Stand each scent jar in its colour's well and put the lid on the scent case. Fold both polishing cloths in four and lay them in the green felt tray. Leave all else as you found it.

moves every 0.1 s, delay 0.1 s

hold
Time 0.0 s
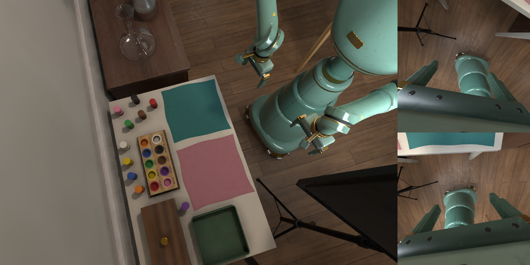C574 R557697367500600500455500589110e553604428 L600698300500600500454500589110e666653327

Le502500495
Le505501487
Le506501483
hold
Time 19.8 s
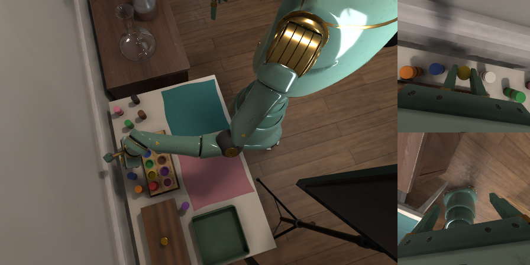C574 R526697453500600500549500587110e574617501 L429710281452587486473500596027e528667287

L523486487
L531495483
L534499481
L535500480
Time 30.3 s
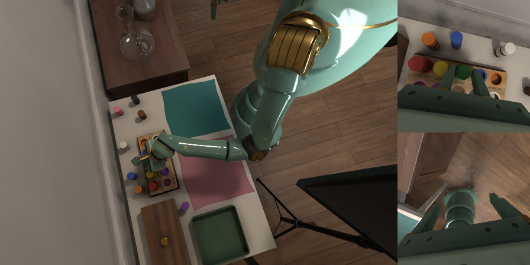C574 R526697453500600500549500587110e574617501 L450714279452587486472500596041e549673285

L488478491
L478487483
L471497477500500500505
L471505477
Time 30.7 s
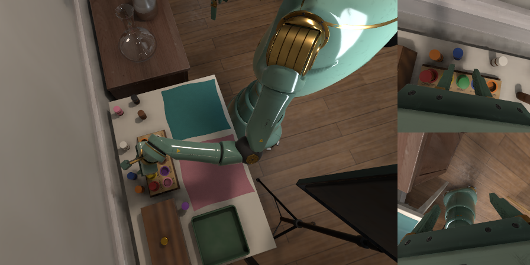C574 R526697453500600500549500587110e574617501 L441708272452587486472500596046e539669282

L476511481
L486519489
L495526496
L500525499
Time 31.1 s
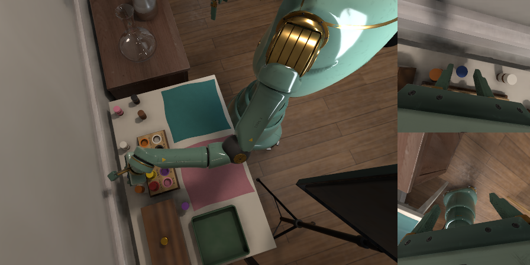C574 R526697453500600500549500587110e574617501 L434716267452587486472500596046e532667283

L501519500
L501510500
L501503500
hold
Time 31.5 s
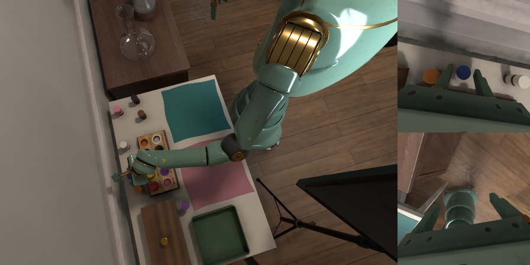C574 R526697453500600500549500587110e574617501 L434721267452587486473500596046e532668285

hold
L500500500500500500474
hold
hold
hold
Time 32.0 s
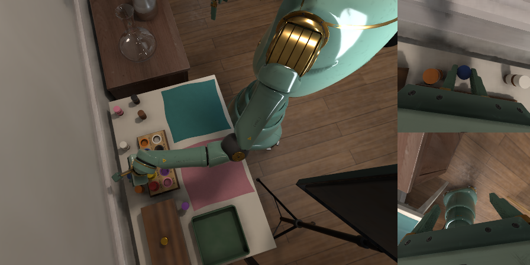C574 R526697453500600500549500587110e574617501 L434721267452587486473500596028e532668285

hold
L501499500500500500491
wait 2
L500500500
L500498500
L500489500
L500478500
